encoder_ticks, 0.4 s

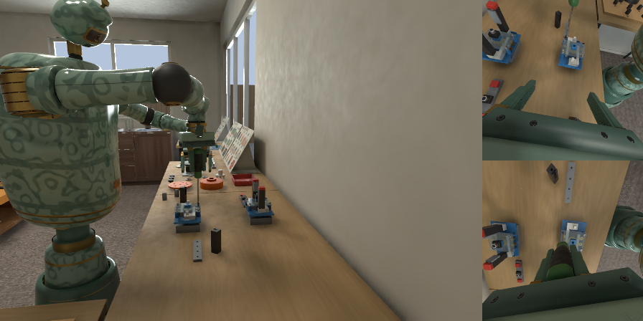R joints 101 11 -100 99 122 -98 6, 413 9 998, 1 -2 -100, -93 -37 0, 29. L joints 45 71 -56 109 132 -69 -51, 397 242 940, 0 -71 -71, -100 0 0, 100. Torso joints 353. Base. Camera 455 -958 1216, 11 97 -20, 99 -11 1
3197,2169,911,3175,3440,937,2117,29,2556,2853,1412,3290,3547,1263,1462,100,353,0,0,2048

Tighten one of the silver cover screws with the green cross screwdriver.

3110,2185,1005,3187,3412,826,1549,0,2555,2853,1412,3291,3547,1263,1462,100,353,0,0,2048
